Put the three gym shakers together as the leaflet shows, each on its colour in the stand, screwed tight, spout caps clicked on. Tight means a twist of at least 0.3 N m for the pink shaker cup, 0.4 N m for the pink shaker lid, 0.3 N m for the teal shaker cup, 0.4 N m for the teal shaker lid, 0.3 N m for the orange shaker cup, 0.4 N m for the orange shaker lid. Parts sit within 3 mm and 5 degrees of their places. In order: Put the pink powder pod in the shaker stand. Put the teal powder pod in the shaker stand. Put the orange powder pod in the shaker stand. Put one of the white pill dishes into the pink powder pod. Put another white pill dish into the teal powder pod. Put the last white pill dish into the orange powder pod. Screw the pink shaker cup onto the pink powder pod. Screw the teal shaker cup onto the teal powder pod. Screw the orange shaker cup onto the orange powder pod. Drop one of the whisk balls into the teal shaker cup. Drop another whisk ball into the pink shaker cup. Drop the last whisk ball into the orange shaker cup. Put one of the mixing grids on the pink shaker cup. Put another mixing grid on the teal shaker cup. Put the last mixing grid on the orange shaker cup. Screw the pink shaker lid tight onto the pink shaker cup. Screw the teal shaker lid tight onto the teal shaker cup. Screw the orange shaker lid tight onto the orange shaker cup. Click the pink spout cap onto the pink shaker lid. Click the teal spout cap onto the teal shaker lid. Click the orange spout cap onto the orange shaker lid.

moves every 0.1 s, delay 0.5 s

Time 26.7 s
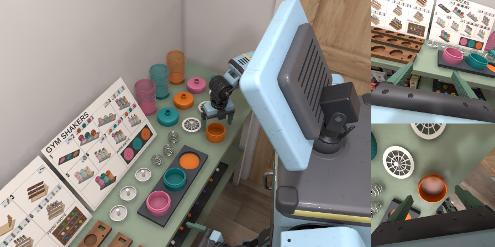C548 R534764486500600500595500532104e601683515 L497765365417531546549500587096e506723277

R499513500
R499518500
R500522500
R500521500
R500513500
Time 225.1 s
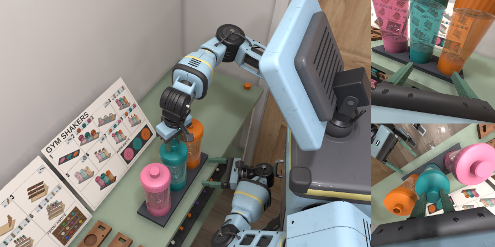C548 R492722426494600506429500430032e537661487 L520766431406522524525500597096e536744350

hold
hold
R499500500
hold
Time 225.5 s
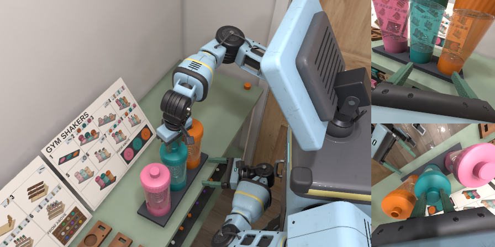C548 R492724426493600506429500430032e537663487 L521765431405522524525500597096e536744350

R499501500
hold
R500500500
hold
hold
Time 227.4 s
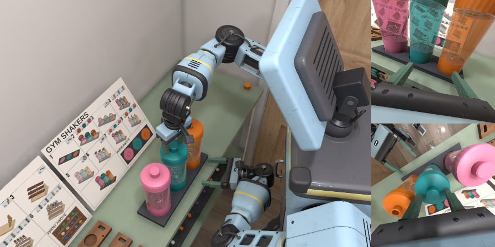C548 R491721426494600506429500430056e537662487 L520766431406522524525500597096e536744350

R534512554499496498500
R535519555499496498500e549517542
R535523553499496498500e552518537
R534525552499496498500e554521532
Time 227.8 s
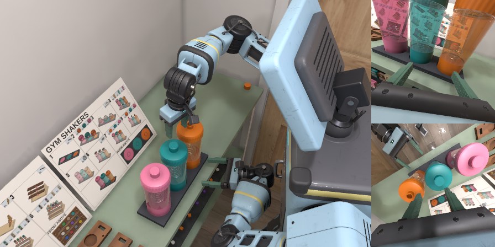C548 R496707433494600505430499429056e544656493 L520765431406522524525500597096e536744350

R534526553499497498500e557523527
R533526553499497498500e558522521
R533526553499496498500
R533526553499496498500
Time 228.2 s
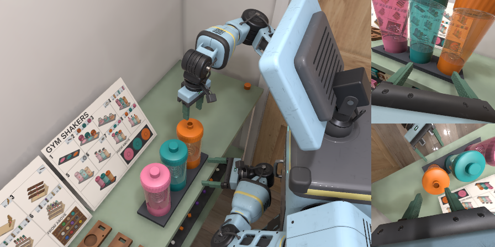C548 R510711456496600503434500425056e562661512 L520766431406522524525500597096e536744350

R533526553499496498500
R533525553500496498500
R533525552500496498500
R533526552499497499500
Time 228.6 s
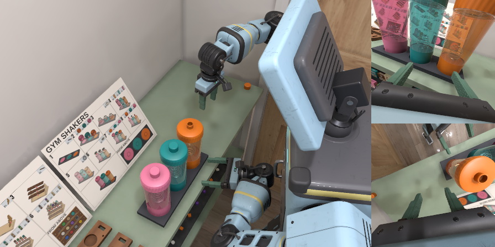C548 R524722479498600501438500421056e587671524 L520765431406522524525500597096e536744350

R533526554499497499500
R533525553500496498500e532507493
R533525552500496498500e526508493
R533526552499496499500
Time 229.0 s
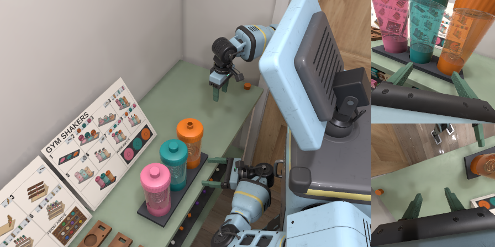C548 R538733502501600499443500418056e611679527 L520766431406522524525500597096e536744350

R534526553499496499500
R535529553500496498500
R532529550500496498500
R530530546500496498500e495502502
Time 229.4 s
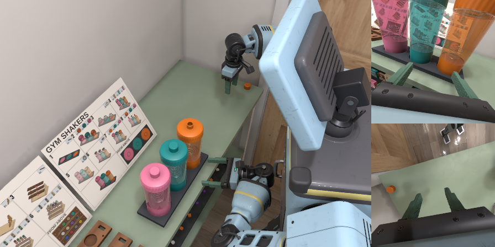C548 R553744525503600498448500415056e628682524 L520766431406522524525500597096e536744350

R524529538e493503502
R516525526501498500500
R508517513
R501507505
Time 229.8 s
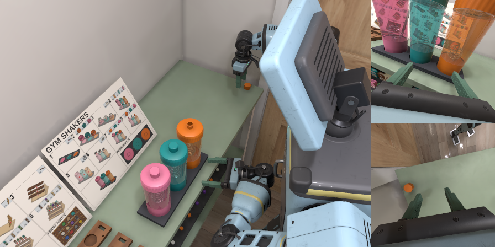C548 R567756547505600496453499412056e634683522 L520766431406522524525500597096e536744350

R500502501
hold
hold
hold
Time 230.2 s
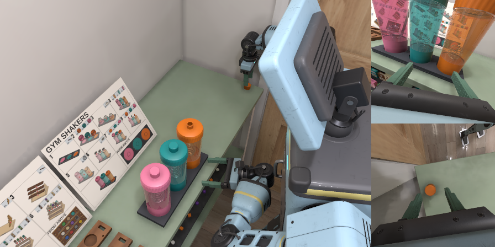C548 R579769564507600496457500410056e631684523 L520766431406522524525500597096e536745350

hold
hold
R499500500
hold
R499500499
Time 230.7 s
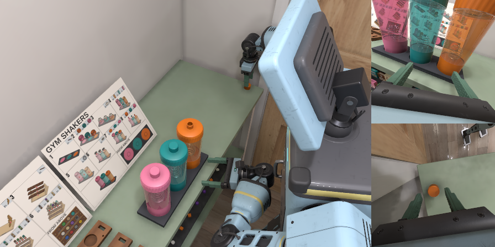C548 R579770565507600497457500410056e631684523 L520766431406522524525500597096e536744350

hold
R500500500
R500501500
R500504500
R500507500
R500510500
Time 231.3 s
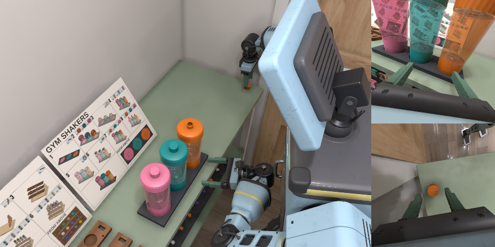C548 R578770565507600497457500410056e630684523 L520766431406522524525500597096e536744350

R500513500
R500515499
R500514499
R500509500
hold
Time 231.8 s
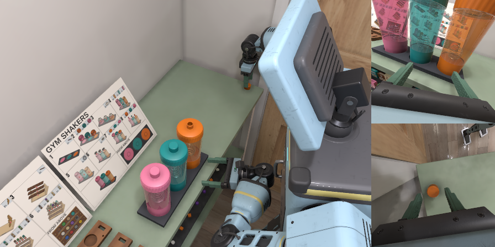C548 R578771565507600497457500410056e630684524 L520766431406522524525500597096e536744350

hold
hold
hold
R500500500499500500465
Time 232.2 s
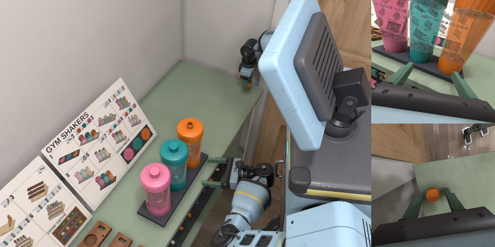C548 R578777564507600497457500410056e627684524 L520766431406522524525500597096e536745350

hold
hold
hold
hold
hold
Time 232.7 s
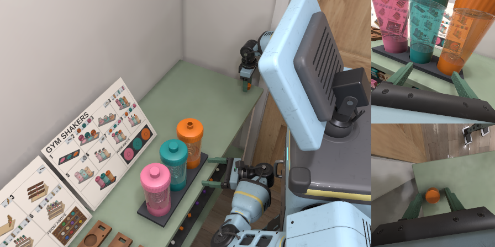C548 R578778565507600497457500410056e626684525 L520766431406522524525500597096e536744350

R499498499
R497488495
R493477489
R484467477
R475462464
R470463455500500499500e506501498
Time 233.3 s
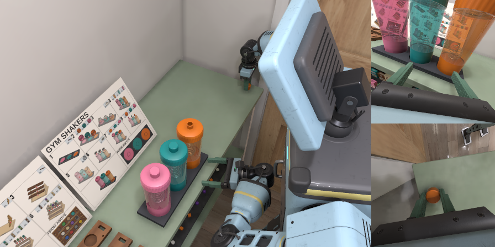C548 R578778565507600496457499410032e626684525 L520766431406522524525500597096e536745350

R468466451e500502500
R467469449
R467470448
R467472447
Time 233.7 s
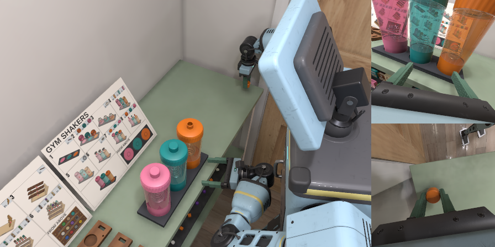C548 R575769559507600496457499410032e631684523 L520766431405522524525500597096e536744350

R466472448
R466473448
R466473448
R466473447
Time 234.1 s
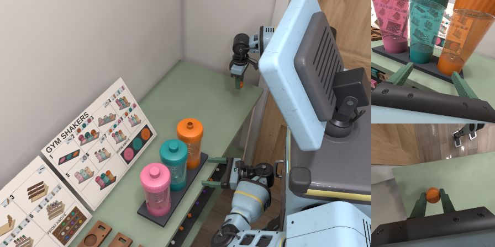C548 R562754539507600497457500410032e631684523 L520765431405522524524500597096e536744350

R467473448
R466472449e450483499
R466471449e446479494
R466471449e446479490
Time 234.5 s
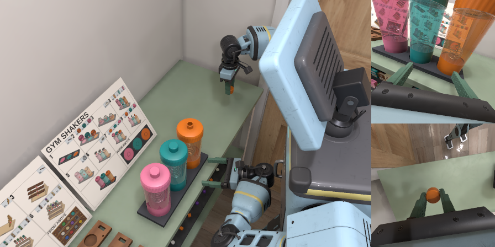C548 R548742517508600497457500410032e620681526 L520766431405522524524500597096e536744350

R467473448e446479485
R466475447
R466477447
R467484450
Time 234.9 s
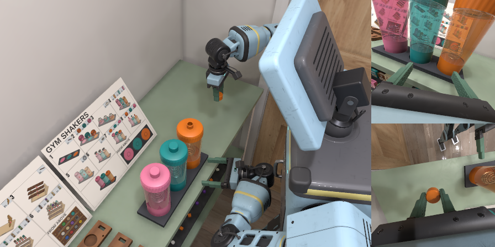C548 R533730494508600496457500410032e599676527 L520766431405522524524500597096e536744350

R471491455
R479502468
R489510482
R496510494
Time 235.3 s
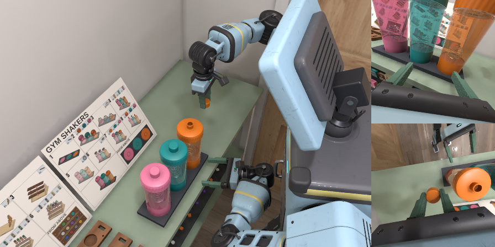C548 R519718471508600497457500410032e575667520 L520766431405522524524500597096e536744350

hold
hold
R500500500
hold
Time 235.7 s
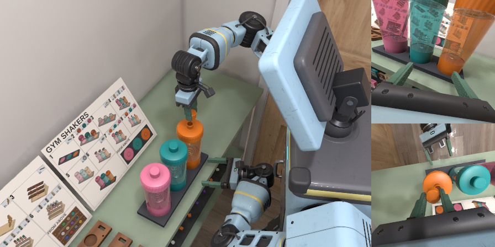C548 R507714452508600497457500410032e557663509 L520766431405522524524500597096e536744350

hold
hold
hold
hold
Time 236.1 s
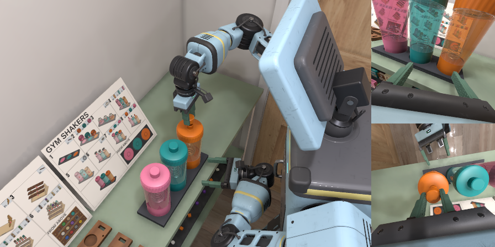C548 R506716451508600496457500410032e555664508 L520766431405522524525500597096e536744350

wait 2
R501503500
R501507499
R501512499
R500515500
R499515500
R500512500
